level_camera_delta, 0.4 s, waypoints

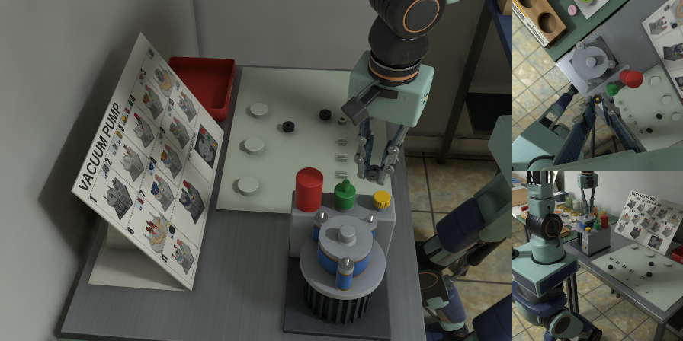R 165 611 578, 0 100 1, -89 0 45, 18. Base. Camera 873, -2 73 69, 100 2 0

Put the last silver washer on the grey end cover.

R499532465499500500482 B500500500
